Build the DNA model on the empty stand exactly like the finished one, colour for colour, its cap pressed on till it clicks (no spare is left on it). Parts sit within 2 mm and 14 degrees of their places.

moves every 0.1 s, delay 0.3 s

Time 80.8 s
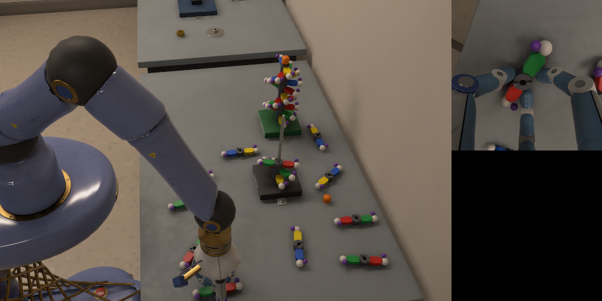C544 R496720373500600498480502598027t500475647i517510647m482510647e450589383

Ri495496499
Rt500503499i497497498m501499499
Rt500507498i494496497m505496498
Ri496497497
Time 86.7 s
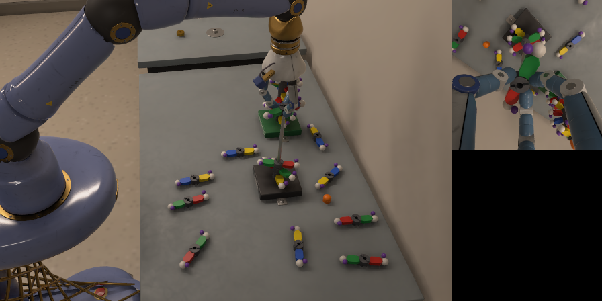C544 R533660452505600497462504592018t500477646i509506646m485508645e455586421

R499506501
R500506500
R500506500
R500506500
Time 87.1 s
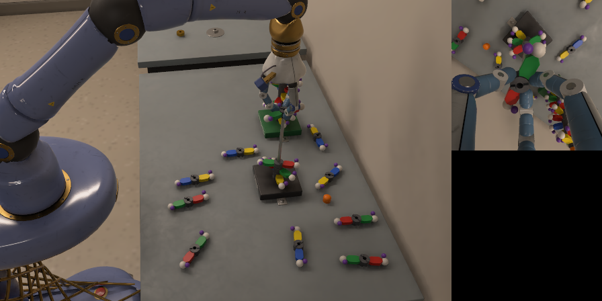C544 R533663452504600495460506591018t500477646i509506646m485508645e456588422

R500506500
R500508500
R500509500i500495499m501497500
Rt500507497i499495498m502497499
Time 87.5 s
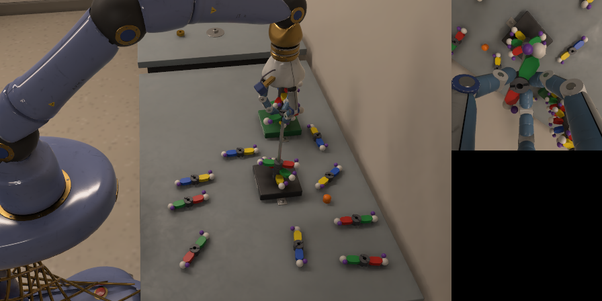C544 R533665452504600495460506591018t500477646i509506646m485508645e457588422

hold
R501502500t500506498i500496499m501497499
Ri499496498
Rt500507497i498495498m501496499
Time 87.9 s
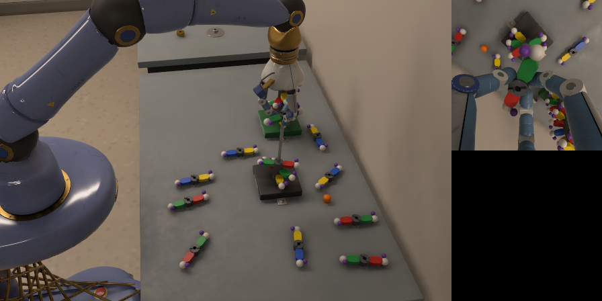C544 R532667452504600495460507591017t500477646i509505645m485508645e457588422

R501499500499501499500
R501499500498501497500i498495499
R500499501497502496500
R500499501497502496500
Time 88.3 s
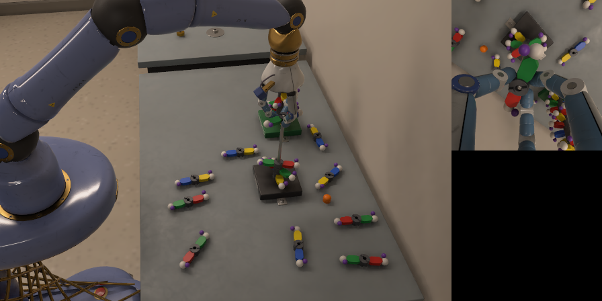C544 R532668452504600495460506591018t500477646i510505645m486508645e457589422

R500499501497502496500
R500498501497502496500
R500498501497502497500
R500499500498501497500
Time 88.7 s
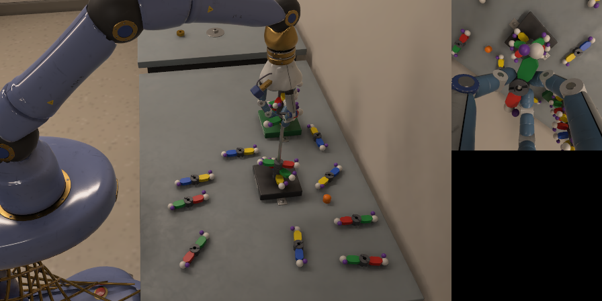C544 R533668452508599491463511592018t500477646i510505646m486509645e455587423

hold
R501499500499500499500
R501499500t500504499i500497499m498497500
Rt500505499i499497499m499497500
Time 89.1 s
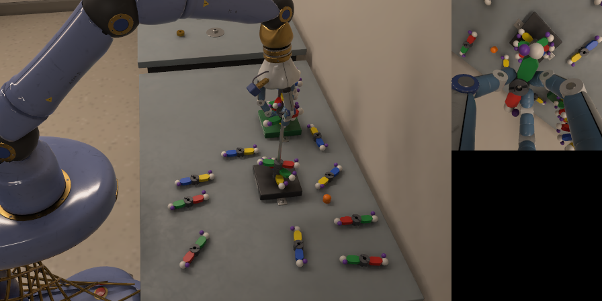C544 R532667452512598487466517592018t500477646i510505646m486509645e453585425

Rt500507498i498496498m500496499
R501499500501501502500t500508497i497495498m501495499
R501499500502501503500
R501501499502501503500t500507497
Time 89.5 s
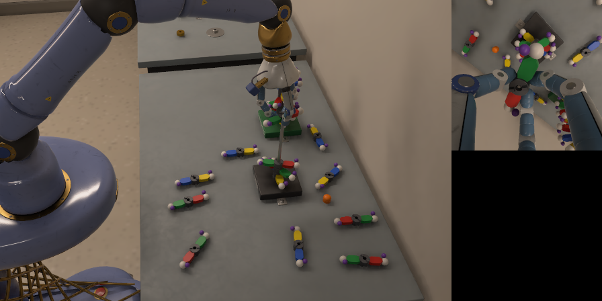C544 R532667452513598486466518592018t500477646i510506646m485509645e453585425

R500502499
R500503500501500501500
R500504500
R500503500t500504498i500497499m499497499
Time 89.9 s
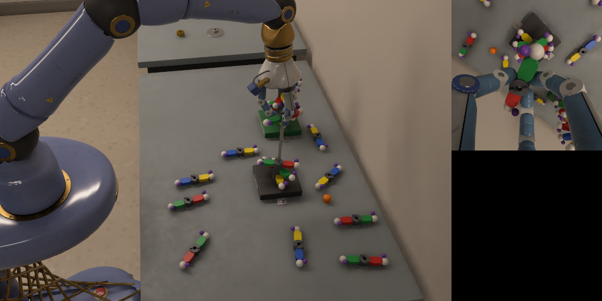C544 R532667452510599488467515593017t500477646i509506646m485509645e455586424

R500503500
Rt500505498
Rt500506498
hold
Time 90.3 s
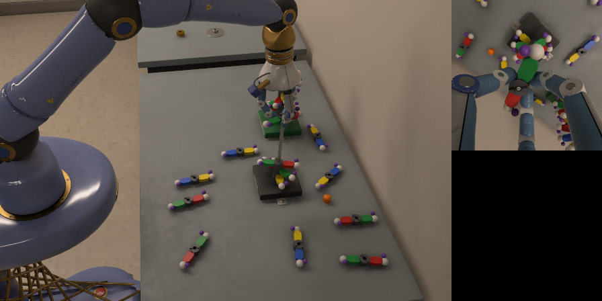C544 R532668452509599489466514593018t500477646i509506646m485508645e455587424

hold
R500503500
R500507500
R500511500
R500514500500499500500
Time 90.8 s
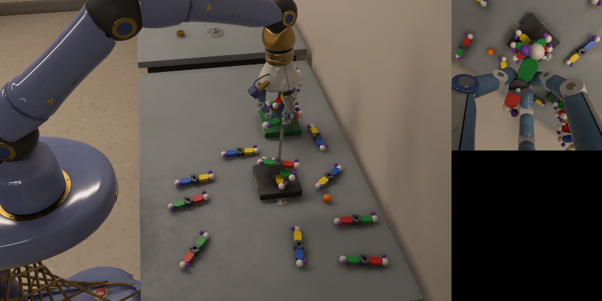C544 R532669452509599489466514593018t500477646i509506646m485508645e455587424

R500517500
R500518500500499500500
R500517500
R500516499
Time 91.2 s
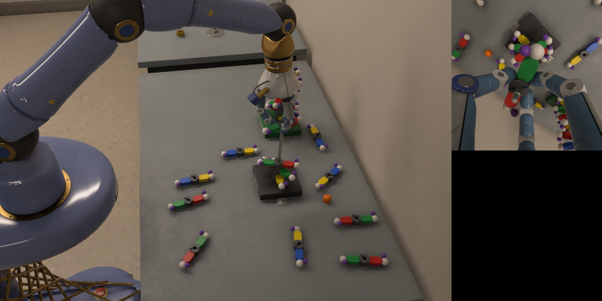C544 R532674452509599489466514593018t500477646i509506646m485508645e456588424

R500514500500499500500
R500511500
R500508500
R500506500
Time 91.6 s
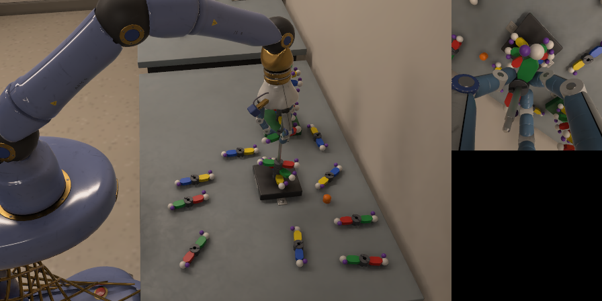C544 R532682452509599489465514593018t500477646i509506646m485508645e458590425

R500504500
R500501500
hold
hold
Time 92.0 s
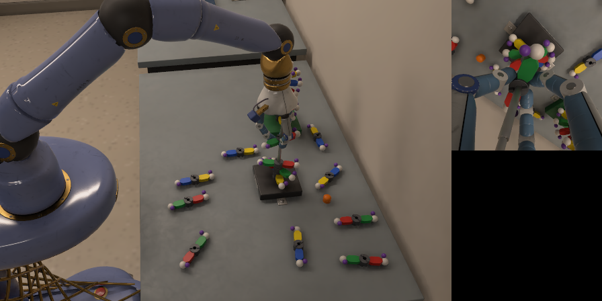C544 R532685452509599489464514592018t500477646i509506646m485508645e459591425

hold
Rt500504499m499498500
Rt500503500i501498500m499499501
Rt500503499
Rm498499501
Rt500502499i501499500
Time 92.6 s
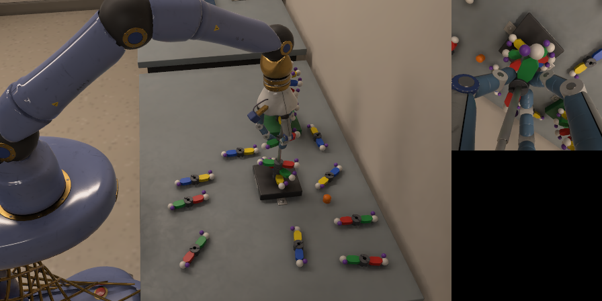C544 R532685452509599489464514592018t500477646i509506646m485508645e459591425

Rm498500500
Rt500501500
Ri500499500m499500500
Rt500499500i501500500
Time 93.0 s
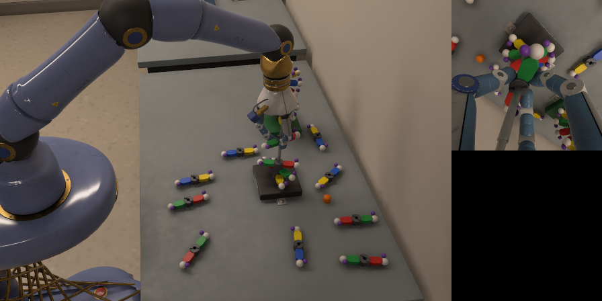C544 R532685452509599489464514592019t500476646i510506646m485509646e459591425

Ri501501500m499500500
Rt500498500i502501500m498501501
Rt500497500i503501500m497501500
Rt500494500i507503500m494503501
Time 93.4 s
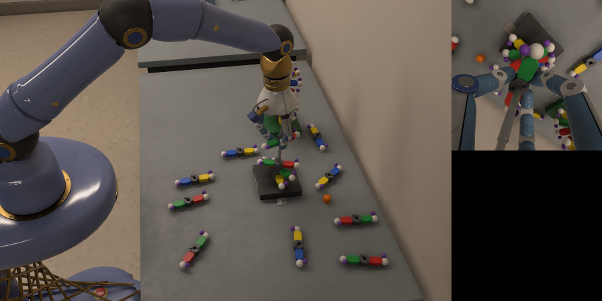C544 R532685452509599489464514592020t500475647i510506646m484509645e459591425

Rt500490500i516509501m489506501
Ri516509501m489506501
Rt500496500i512507500
Rt500501500
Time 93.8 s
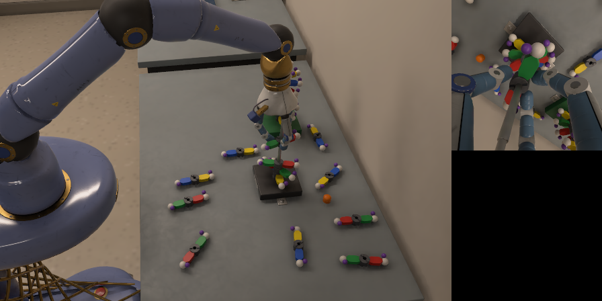C544 R532685452509599489464514592030t500470647i515509646m480511646e459591425

hold
hold
Ri501500500
hold
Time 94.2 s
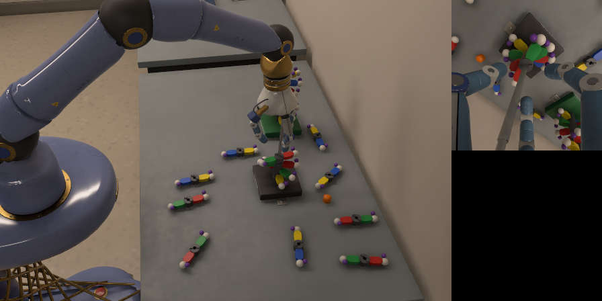C544 R532685452509599489464514592051t500465647i529517646m471517647e459591425

hold
R496500498501497499500
R492499495502494499500
R488499491504490499500
R485499490505487498500
R482500488506485498500
R482501487506485498500
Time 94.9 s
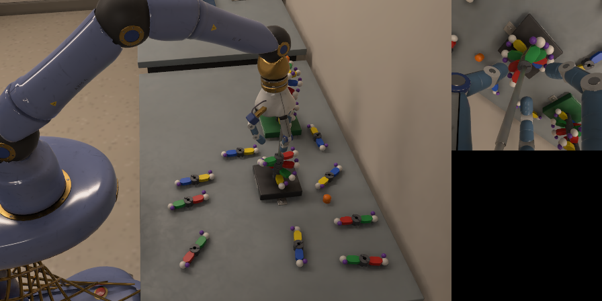C544 R531685451510599491461513591051t500466647i529517646m471517647e457589423

R487509490505490498500
R492517495503494499500
R497522499
R499523499
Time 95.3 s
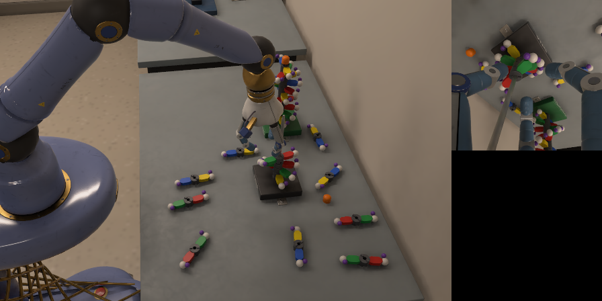C544 R524685447515599501443508582051t500466647i529517646m471517647e451582414

R500520499
R500516499
R500513500
R500509500
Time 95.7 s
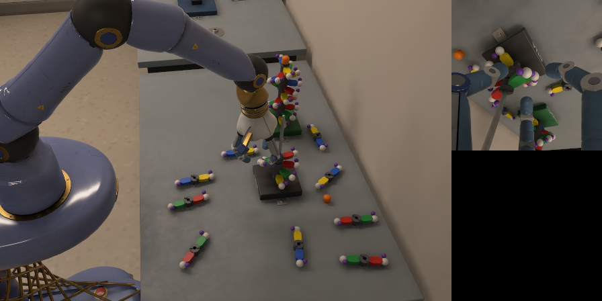C544 R522694446515599504439506579051t500466647i529517646m471517647e453584412

R501505499
R502501498501500500500
R503500497
R503500496501499500500
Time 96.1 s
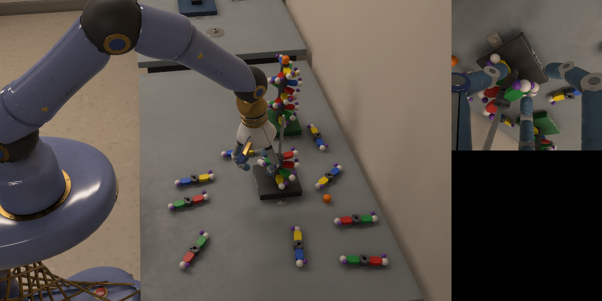C544 R522700446515599504439506579051t500466647i529517646m471517647e456586413

R502500497501498500500
R501499498501497501500
R500499499500496500500
R500500499500497500500
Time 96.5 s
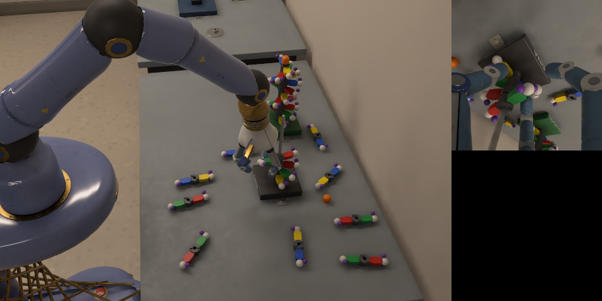C544 R524701445515599506438505578051t500466647i529517646m471517647e457587411

hold
hold
hold
R499494501
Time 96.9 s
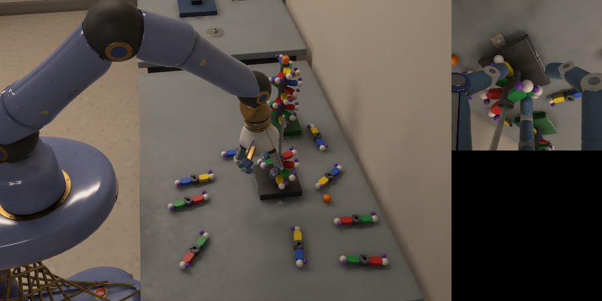C544 R524700444515599507435504575051t500466647i529517646m471517647e457588410

R498488501
R497482500
R494478497499499501500
R483482489498497502500
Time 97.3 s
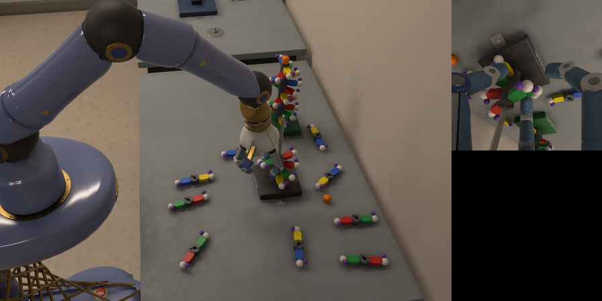C544 R524700444514599507435504575051t500466647i529517646m471517647e457587409

R472490479497496503500
R467498472497495504500
R467504470497493504500
R469510467497492504500
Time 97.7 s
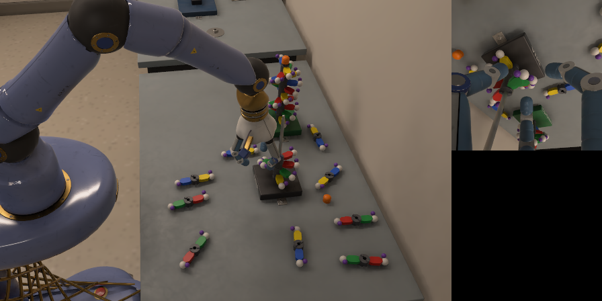C544 R520692442513599506433505574052t500466647i529517646m471517647e451582408

R471515466497492503500
R473518465498492503500
R474519464498492503500
R474519464498494503500
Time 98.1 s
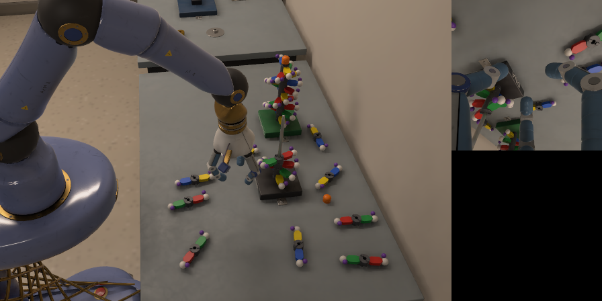C544 R506693429508600503426504567052t500466647i529517646m471517647e444577403

R474518465498495502500
R474514467498495502500
R476511470498496502500
R479513475499497501500
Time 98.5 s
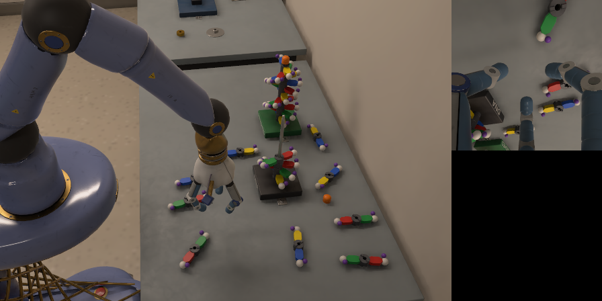C544 R495701414504600501419503559052t500466647i530517646m471517647e441576396

R483516480499498501500
R491519489
R498521496
R500520500
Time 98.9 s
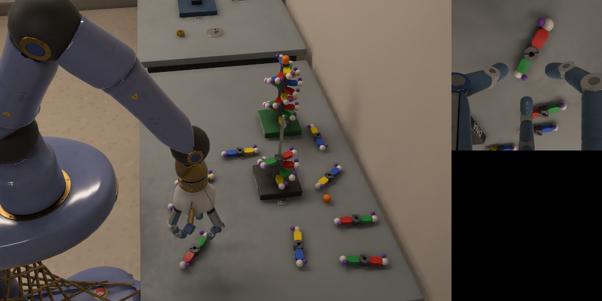C544 R484707402503600499416503554052t500466647i530517646m471517647e438576391

R500516500
R500511500
R500508500
R501504500
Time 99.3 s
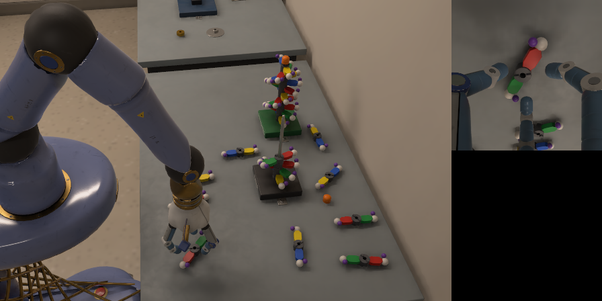C544 R482716399502600498415502553052t500466647i530517646m471517647e444580389

hold
hold
R499500500
Rt500503500i498499500m503499500
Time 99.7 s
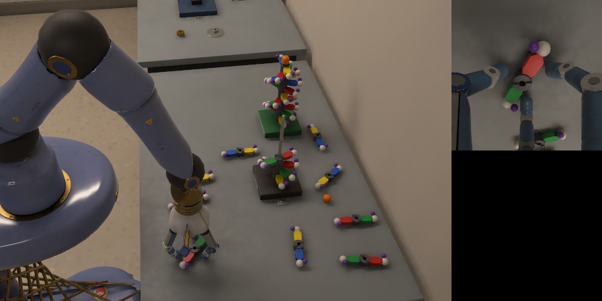C544 R482720399502600498415502553052t500466647i530517646m471517647e447583390

Rt500505500i496498500m505498500
Rt500505500m505497500
Rt500505500i496498500m505497500
Rt500505500i496498500m505497500
Rt500505500i496498500m505497500
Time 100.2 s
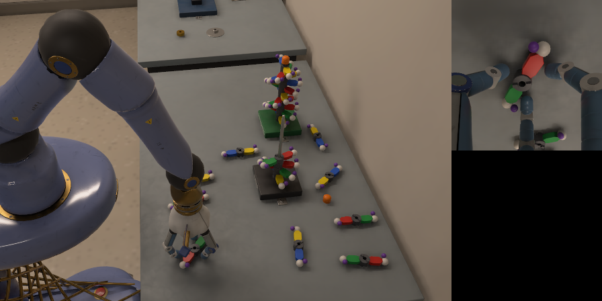C544 R482720399502600498415503553047t500469647i528516646m473516647e447582390

Rt500505500i496498500m505497500
Rt500505500i496498500m505497500
Rt500503500i496498500m505497500
Rt500500499i496497500m500500499
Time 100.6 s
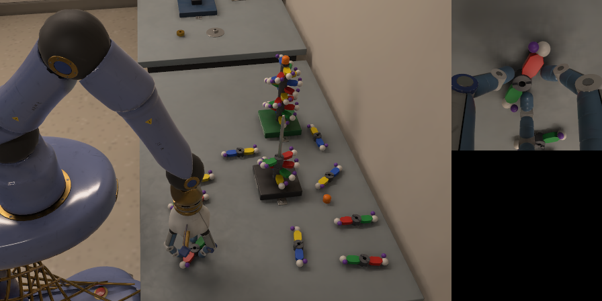C544 R482720399502600498415503553035t500475647i523514646m479512647e447582390

Ri496497500
Ri495497499
Ri495497500
Ri496497500
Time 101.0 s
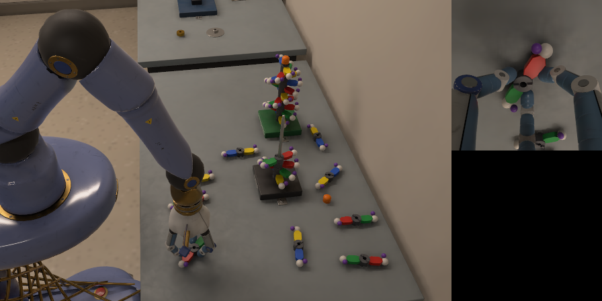C544 R482720399502600498415503553028t500477647i520512647m482511647e447582390

Rt500499500i496497500
Ri495497500
Ri495497500
Ri495497499
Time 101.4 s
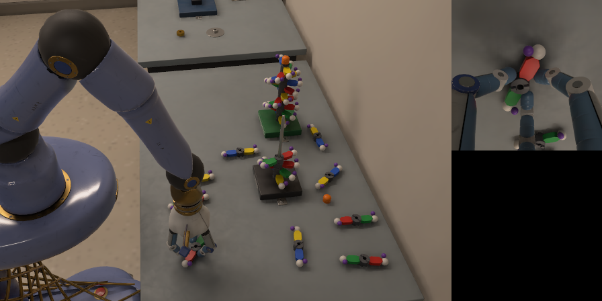C544 R482720398502600498415503553026t500477646i515509647m481511646e447582390

R501498500i495497499
R501496500i495497499
R501494501i496497500
R501492501i499499500
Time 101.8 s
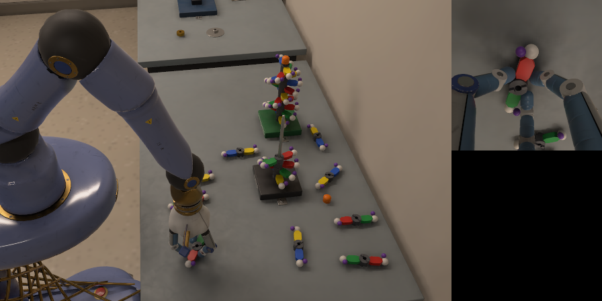C544 R482720399502600498415503553022t500475646i510506647m481511646e447582390

R501491501t500504499i496497497m504497498
R500492501i497498497m503498499
R500493501m503498499
R501494501
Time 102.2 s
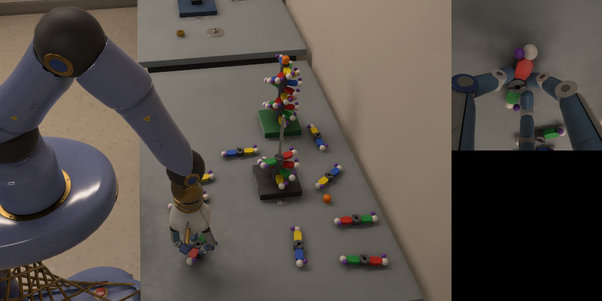C544 R482718399502600498415503553020t500475646i506504647m481511646e445581390

R500496500i498497499
Rt500504499m502499500
Ri497496498m503498499
Rt500505499
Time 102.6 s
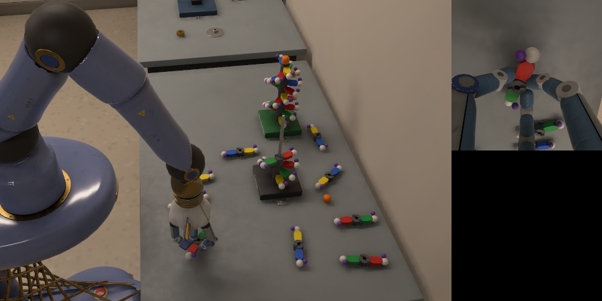C544 R483715399502600498415503553016t500476646i504505645m484509645e443579390

Ri496495498m503498499
R500502500i497496498m502499499
R500504500t500504498i498496498
R500505500i499496499m500499500
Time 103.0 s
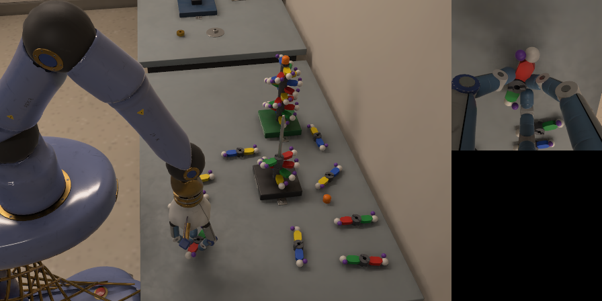C544 R482714399502600498415503553015t500476647i504504646m485509645e443579390

R500505499
R501506499
R501506500
R500505500
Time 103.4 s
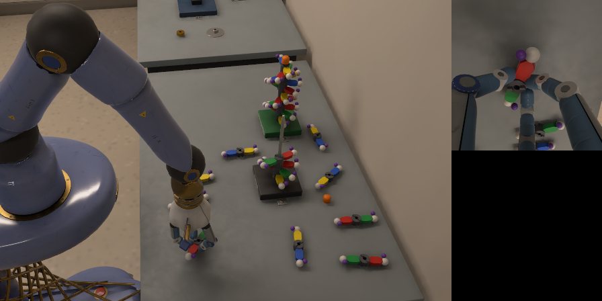C544 R482716399502600498415502553015t500476647i504504646m485509645e444580390

R500504500
R500504500
R500503500t500503499i499497498
Rt500501500i500499500m500499500
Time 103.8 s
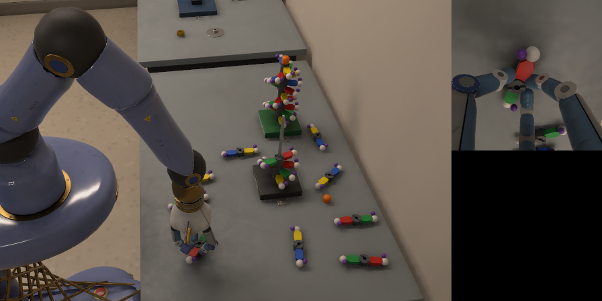C544 R483718399502600498415503553015t500476646i504504646m485509645e446582390

Rt500499500i501500500m499500500
Rt500499500i501501500m499501500
Rt500498500i502501500m498501500
Rt500498500i503501500m497502500
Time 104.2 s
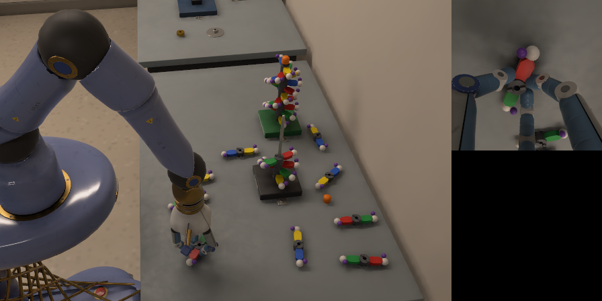C544 R483719399502600498415503553016t500476647i504504646m485509645e447582390

Rt500495499i507503500m494503500
Rt500490500i516508501m489506501
Rt500489500i522511501m489506501
Rt500494500
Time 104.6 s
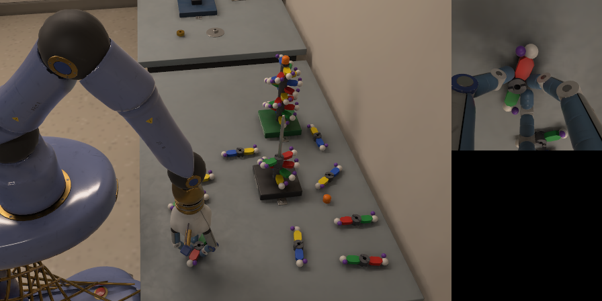C544 R483719399502600498415503553020t500474647i506505646m483510645e447582390

Rt500499500
Rt500503500
hold
hold
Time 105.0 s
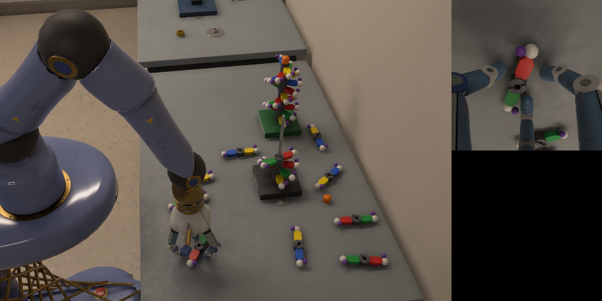C544 R483719399502600498415503553049t500463647i525515647m472516646e447582390

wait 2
R501500501500498500500
R502500502500496500500
R504500503500494500500
R504501503500493500500
